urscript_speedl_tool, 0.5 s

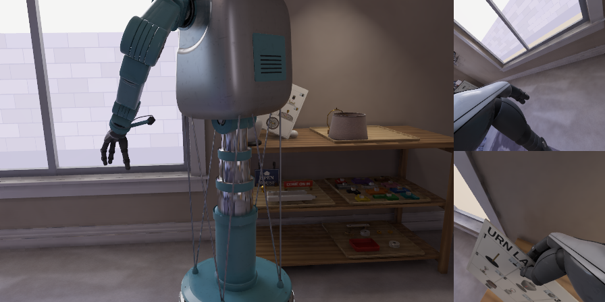R 161 14 1989, -45 78 -43, -8 45 89, 0, tips 15 41 124, 24 52 125, 6 52 124. L -368 293 1137, 0 100 0, 75 0 -66, 96, tips 15 12 123, 21 -106 124, 4 -106 125. Base. Camera 1097, 0 22 98, 100 2 0

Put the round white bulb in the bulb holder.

speedl(in_tool([0.053, 0.009, 0.024, 0.00, 0.00, 0.00]), a=5) # right
rq_move(255) # right
set_thumb([0.000, 0.000, 0.000]) # right
set_index([0.000, 0.000, 0.000]) # right
set_middle([0.000, 0.000, 0.000]) # right
speedl(in_tool([0.000, 0.000, 0.000, 0.00, 0.00, 0.00]), a=5) # left
rq_move(0) # left
set_thumb([0.000, 0.000, 0.000]) # left
set_index([0.000, 0.000, 0.000]) # left
set_middle([0.000, 0.000, 0.000]) # left
set_base([0.000, 0.000, 0.000])
